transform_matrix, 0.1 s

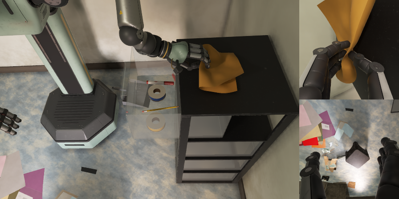R 554 78 938, 0 0 -100, 0 100 0, 126, tips 0 -75 145, 23 74 147, 0 74 147, -23 74 147. L 304 787 933, 0 90 -44, -1 -44 -90, 1, tips 0 6 143, 23 -7 145, 0 -12 148, -23 -7 146. Camera 897 646 1560, -57 -7 -82, -2 100 -8
right matrix: -1.000 0.000 -0.002 0.554 0.000 1.000 -0.003 0.078 0.002 -0.003 -1.000 0.938; gripper: 0.126; thumb: 0.000 -0.075 0.145; index: 0.023 0.074 0.147; middle: 0.000 0.074 0.147; ring: -0.023 0.074 0.147
left matrix: 1.000 -0.009 0.004 0.304 -0.008 -0.444 0.896 0.787 -0.006 -0.896 -0.444 0.933; gripper: 0.001; thumb: 0.000 0.006 0.143; index: 0.023 -0.007 0.145; middle: 0.000 -0.012 0.148; ring: -0.023 -0.007 0.146

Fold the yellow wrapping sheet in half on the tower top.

right matrix: -1.000 0.000 -0.001 0.554 0.000 1.000 -0.001 0.078 0.001 -0.001 -1.000 0.938
left matrix: 1.000 -0.010 0.004 0.303 -0.008 -0.523 0.853 0.774 -0.007 -0.852 -0.523 0.921; gripper: 0.000; thumb: 0.000 0.002 0.141; index: 0.023 -0.006 0.145; middle: 0.000 -0.005 0.145; ring: -0.023 -0.005 0.145
